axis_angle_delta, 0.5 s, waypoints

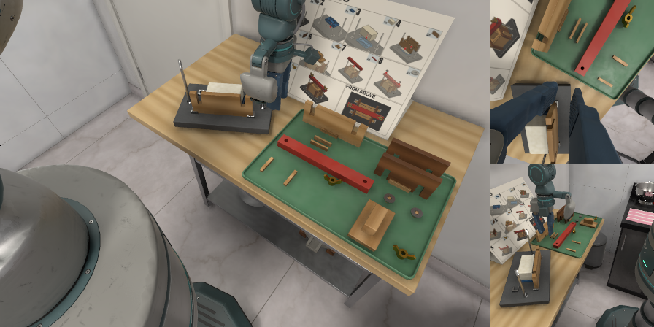R 560 -102 926, 0 0 -100, -100 0 0, 26. Camera 47 -293 1412, 53 29 -80, 43 -90 -5

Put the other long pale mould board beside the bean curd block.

position: 6.1 -12.8 -2.0; rotation: -0.03 -0.01 -1.00 12.0; gripper: 2.4
